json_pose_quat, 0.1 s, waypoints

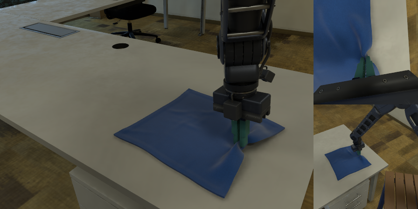R 512 519 33, 8 -11 -99, 60 -79 13, 4. Camera 262 68 441, 11 84 -53, 99 -16 -4
{"arm": {"position": [0.512, 0.519, 0.033], "rotation": [0.062, 0.945, 0.321, 0.020], "gripper": 0.004}}

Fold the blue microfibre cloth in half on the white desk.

{"arm": {"position": [0.500, 0.536, 0.048], "rotation": [0.147, 0.935, 0.318, 0.047], "gripper": 0.000}}
